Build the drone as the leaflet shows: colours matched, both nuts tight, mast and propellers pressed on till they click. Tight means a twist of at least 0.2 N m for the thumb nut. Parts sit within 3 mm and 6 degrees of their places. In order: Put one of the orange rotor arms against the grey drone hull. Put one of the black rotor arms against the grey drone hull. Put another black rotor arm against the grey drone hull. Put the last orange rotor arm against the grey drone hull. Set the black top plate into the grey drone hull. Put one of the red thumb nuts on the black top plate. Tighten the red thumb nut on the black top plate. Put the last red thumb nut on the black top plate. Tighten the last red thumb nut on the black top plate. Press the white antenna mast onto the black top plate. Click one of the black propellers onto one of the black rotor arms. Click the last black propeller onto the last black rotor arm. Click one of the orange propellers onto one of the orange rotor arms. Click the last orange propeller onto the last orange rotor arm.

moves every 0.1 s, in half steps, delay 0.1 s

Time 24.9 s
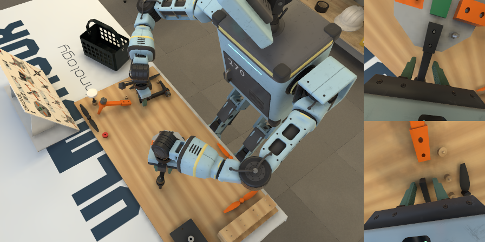C557 R468799472500600507452494587042e474720542 L495784378499600501599501485042e567720348

R500500500501500498460
R498500499500500500466
hold
hold
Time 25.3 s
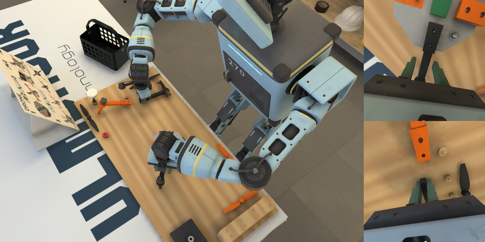C557 R468799472501600507452494587014e474720541 L495785378499600501599501485042e567720348

R500500500
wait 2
R500482500 L500480500
R501462496 L502458501500498500500
R509444469491498495500 L505436507505488497500
R519436438480496489500e489482488 L509428515511474493500
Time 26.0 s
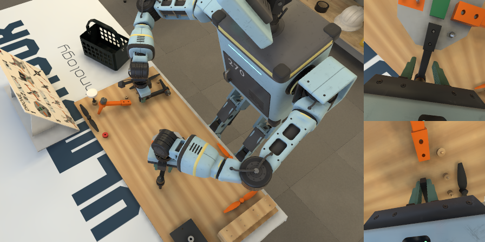C557 R468795471500600507452494588014e473718542 L495780378499600501599501486042e567718347

R525432412471494482500 L514438527517452488500
R528434395466492478500 L518454538524434483500
R531436389464492478500 L520462542528428481500
R532432387462494480500 L519458541529428483500
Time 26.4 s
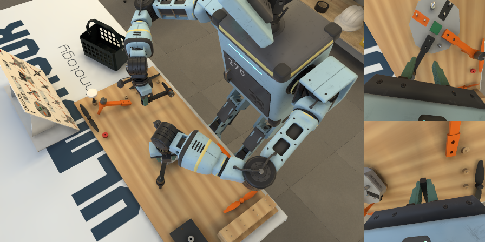C557 R473781453513598487449517584014e471716537 L498767384505599514598493520042e567715346

R531432389464494478500 L519460541529426483500
R529432390464494478500e489510450 L516460544528426481500
R530434393464494478500e490510448 L513458541528426481500
R528436399465494482500 L513458541528428481500
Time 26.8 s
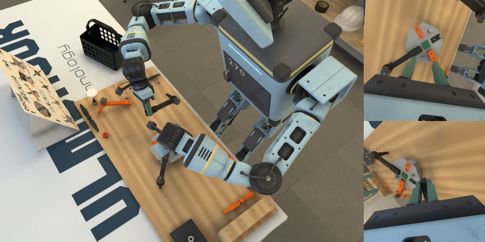C557 R480766428529588462451548573014e468719527 L502758393502592538571472565042e572718343

R522450422473494486500 L514458540529428483500
R514464447480496489500 L513458538529426483500
R511478468488498493500 L511458537528426481500
R508488481494500495500 L511458537528426481500
